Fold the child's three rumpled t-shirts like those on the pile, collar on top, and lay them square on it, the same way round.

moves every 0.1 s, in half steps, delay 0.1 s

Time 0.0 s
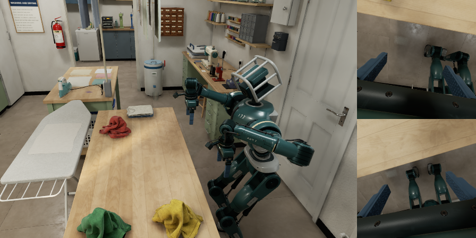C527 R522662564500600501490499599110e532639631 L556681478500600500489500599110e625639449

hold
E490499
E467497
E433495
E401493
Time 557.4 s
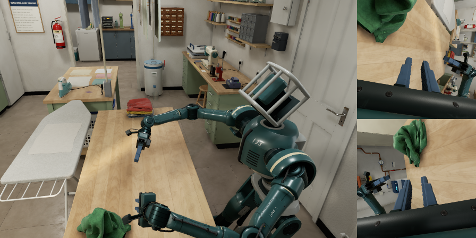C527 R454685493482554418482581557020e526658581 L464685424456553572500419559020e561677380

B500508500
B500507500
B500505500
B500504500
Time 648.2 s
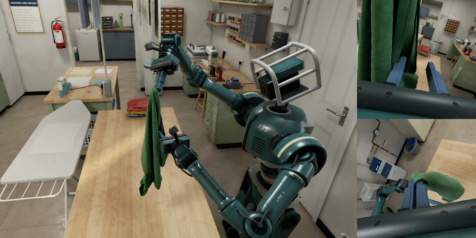C527 R483581466479570432428536560003e526594548 L488630474457504590590500543040e561656375

L500500502500478500500
L501500504500478500500
L501500506500478500500
L499500506500476500500
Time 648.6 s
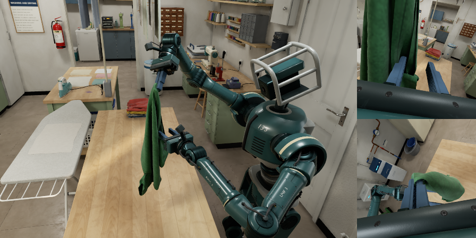C527 R483581466479570432428536560003e526594548 L489630475443504582582500557040e562647370

L493498503500474500500
L493496503502474500500
L496498501502476500500
L496500501500480500500
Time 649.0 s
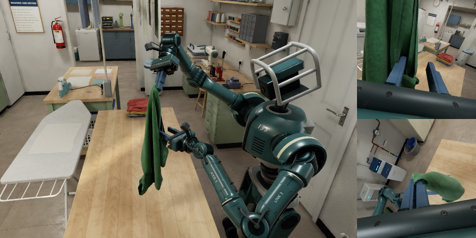C527 R483581466479570432428536560003e526594548 L488630476429504570571500571040e561659377

L498500500500486500500
L500500500500490500500
L500500500
hold
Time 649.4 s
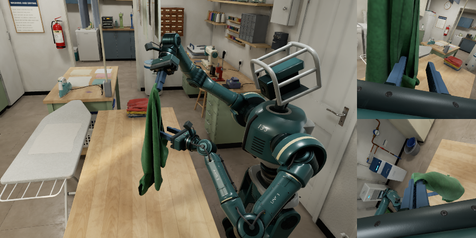C527 R483581466479570432428536560003e526594548 L488630475423504563563500577040e560665382

hold
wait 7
L498500502500500500460
hold
L497502504
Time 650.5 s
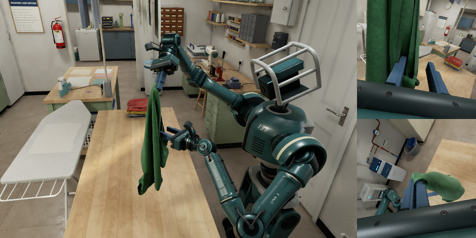C527 R483581466479570432428536560003e526594548 L487630476423504563563500578036e560665383

L497502504
L495500503
hold
hold
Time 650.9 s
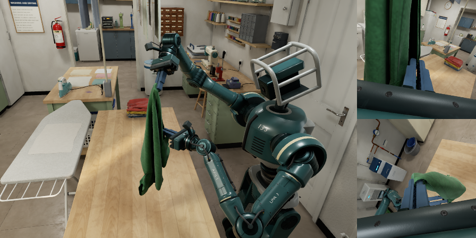C527 R483581466479570432428536560003e526594548 L487630476423504563563500578003e559665384

hold
hold
hold
hold
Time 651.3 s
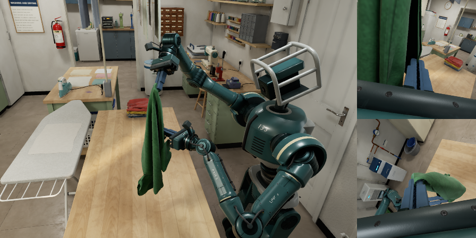C527 R483581466479570432428536560003e526594548 L487630476423504563563500577002e559665384

hold
hold
hold
hold
